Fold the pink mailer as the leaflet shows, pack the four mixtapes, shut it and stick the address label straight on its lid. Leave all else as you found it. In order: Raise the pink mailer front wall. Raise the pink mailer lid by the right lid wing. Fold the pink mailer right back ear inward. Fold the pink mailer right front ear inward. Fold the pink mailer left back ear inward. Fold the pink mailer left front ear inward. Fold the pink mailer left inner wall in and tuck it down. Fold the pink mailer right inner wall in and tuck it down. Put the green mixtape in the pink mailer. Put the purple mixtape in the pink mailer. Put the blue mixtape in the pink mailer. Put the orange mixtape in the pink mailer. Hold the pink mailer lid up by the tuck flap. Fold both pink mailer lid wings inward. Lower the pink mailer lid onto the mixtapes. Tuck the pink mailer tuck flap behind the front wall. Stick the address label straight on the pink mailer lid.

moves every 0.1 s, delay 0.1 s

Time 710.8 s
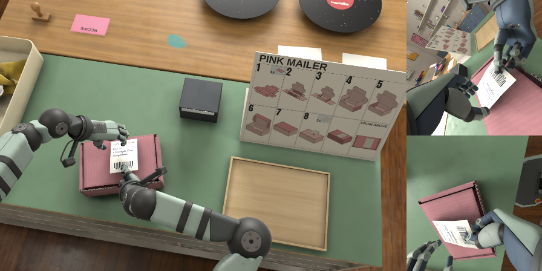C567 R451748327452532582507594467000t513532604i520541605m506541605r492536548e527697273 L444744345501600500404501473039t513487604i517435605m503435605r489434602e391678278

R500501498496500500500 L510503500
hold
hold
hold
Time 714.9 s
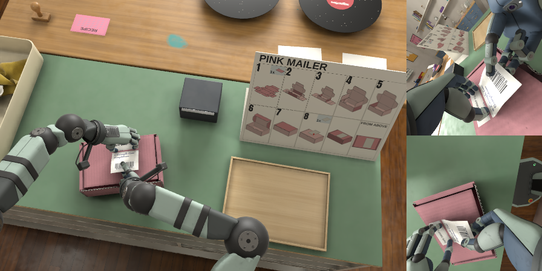C567 R451749328453536580507593463009t512520606i519541605m505542606r492536548e526697274 L448753346501600501404501474040t512487604i517434605m503435605r489434602e394684281

Rt499496500 Lt499501500
Rt499496500 Lm500494502
Rt499496500
R500499499t499496499
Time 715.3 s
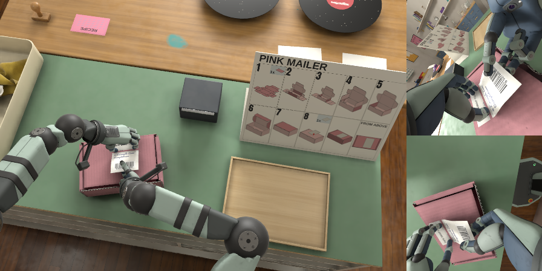C567 R451749328453536580507593463014t511515606i519541605m505542606r492536548e526697274 L448753346501600501404501474040t512487604i517434605m504435605r489434602e394684281

R500499497t499496499
R500500496t499496499 Lt499501501m499493502
R501500494t499496500
R501499493m500499500
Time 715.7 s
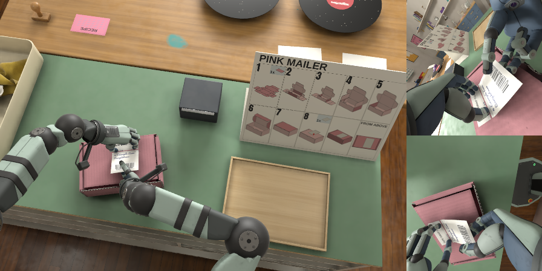C567 R452749327453536580507593463020t510511605i520543606m505543607r492536548e526697274 L448753346501600501404501474039t512487604i517434605m504435605r489434602e394684281

R501498493m500498499 Lm499493502
R501498493
R501498492 Lt499501500
R501498493
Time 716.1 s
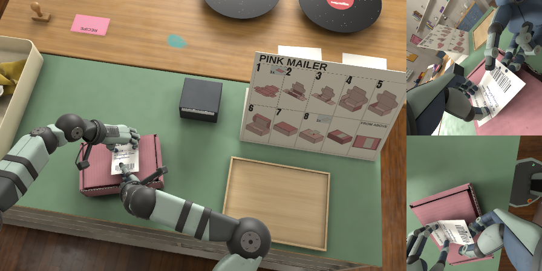C567 R452749325453536581507593463023t509509605i520544606m505544608r492536548e527697273 L448753346501600501404501474040t513487605i517434605m503434605r489434602e394684281

R501498494
hold
hold
hold
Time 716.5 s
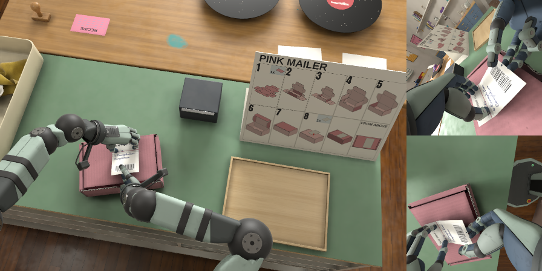C567 R452749324453536580507593463022t509509605i520544606m505543607r492536548e528697273 L448753346501600501404501474040t513487605i517434605m503434605r489434602e394684281

hold
hold
R500500498
R500500497
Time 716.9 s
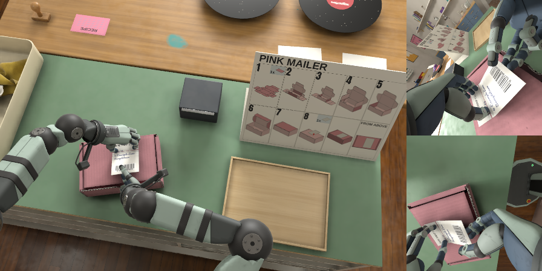C567 R452749323453536580507593463021t509509605i520543606m505541606r492536548e528697273 L448753346501600501404501474040t513487605i517434605m503434605r489434602e394684281

R500500496e500504501
R500500494 Lt498501500m500494502
R500500493
R500499492 Lm500495503
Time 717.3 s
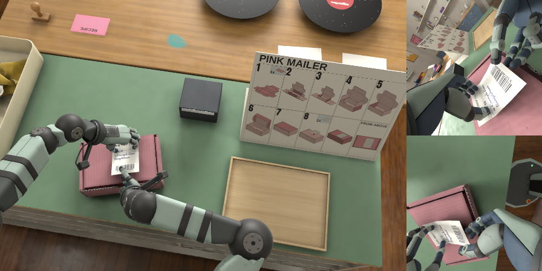C567 R452749321453536580507593463020t509509605i520542605m505541606r492536548e528697273 L448753346501600501404501474040t513487605i517434605m503434605r489434602e394684281

R501499493i500499500
R502499492
R502499491
R501499490 Lm499494502
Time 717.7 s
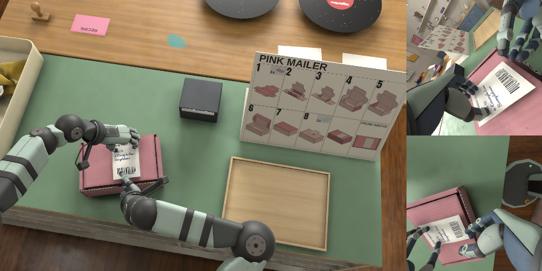C567 R453748318453536580507593463020t509509605i520541605m505541606r492536548e530697272 L448753346501600502404502474040t512487605i517434605m504435606r489434602e394684281

R500499491
R500499493
R500500496 Lt501500500
Lm500494501
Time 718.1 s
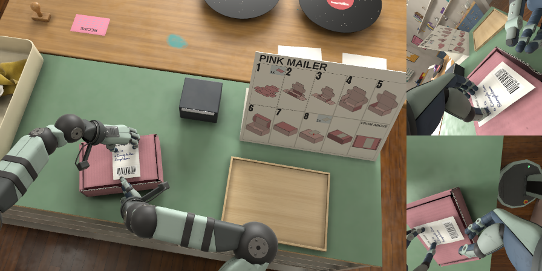C567 R453748315453536580507593463020t509509605i520541605m505541606r492536548e530696271 L448753346501600502404502474040t511487605i517434605m503435606r489434602e394684281

hold
hold
R499503497t503515499i500506500m500506499r500498508 L499507498499500501500t501500500
R498506494t503516499
R497510493t503516499 Lm499495501
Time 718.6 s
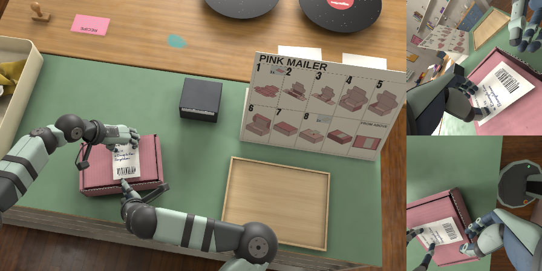C567 R453749314453536580507593463013t511519605i519544605m505545605r492534554e530697271 L448753346501600502404501474040t512487604i517434605m504434605r489434602e394684281

R497514494t501509499r500500502
R496517496t501507500 Lt502500500
R496518499t500505500
R496517501t500501500i500499500m500499500 Lm499496502
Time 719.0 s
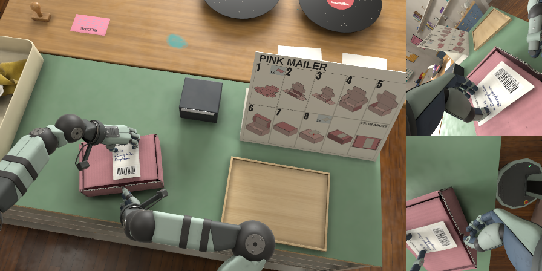C567 R451756312453536580507593463005t513529604i520547605m505547605r492534556e529700273 L448753346501600501403501474040t512487604i517434605m503434605r489434602e394684281

R496515501t501505498i500497499m500497499r500500498
R496512502t500501500i501500500m500501500r500500499
R496509504i500501500m500501500r500500501 Lt503499500
R497505504m500502501r500500501e496507503
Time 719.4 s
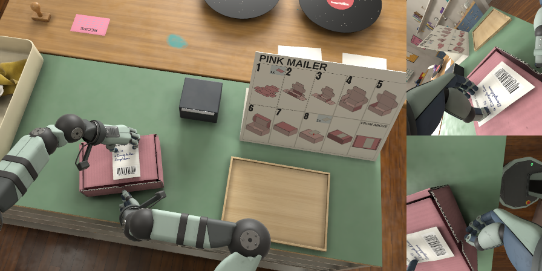C567 R450762313453536580507593463003t513531604i520546605m505547605r492534555e527703274 L448753346501600502403501474040t512487604i517434605m503434605r489434602e394684281

R498502503e497505502
R499500502e498503501
Lm500496502
Lt501500501
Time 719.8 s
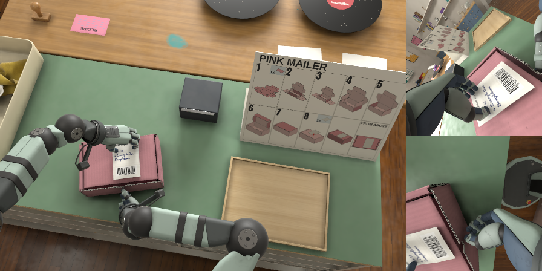C567 R449762314453536580508593463003t512531604i520547605m505548605r492534556e527705274 L448753346501600502403502474040t513487604i517434605m503434605r489434602e394684280

Rt501500500
hold
Rt501499501 L499507496
L499508494m500497501
L500508491t500501500
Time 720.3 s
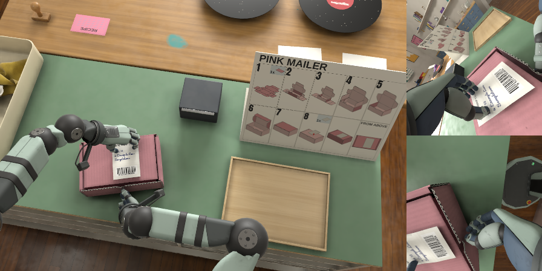C567 R449762314452536580507593463002t512532604i520547605m505548605r492534556e527705274 L448753345501600502404502473039t513486605i517434605m503433606r489434602e394683280

L500508488
Rt501498501 L501508487
L501507487m501499501
L501508487t503501500
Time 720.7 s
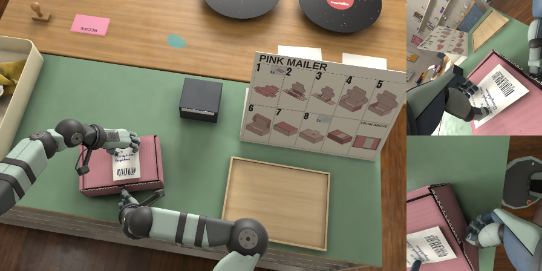C567 R449762314452536580507593463002t512532605i520547605m505548605r492534556e527705274 L449753342501600502404501473040t511486605i517434605m503433606r489434602e395679278

Rt501497500 L501508487m501500501
L501508487t505501500
Rt502497500 L501508487t506501500
L501508486t507501500m501501500
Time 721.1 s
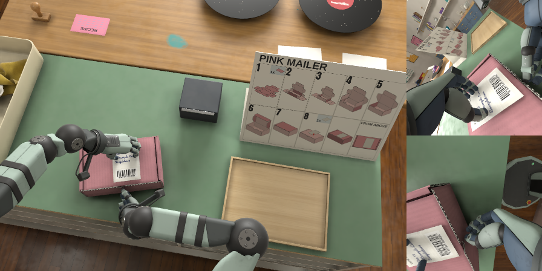C567 R449762314452536580507593463003t512532604i520547605m505548605r492534556e527705274 L449753338501600502404501473041t511487604i517434605m503433606r489434602e395676277

Rt502497501 L500508486t506501500
L500507487
L500507488m501500501
Rt502497501 L501507489t502500501
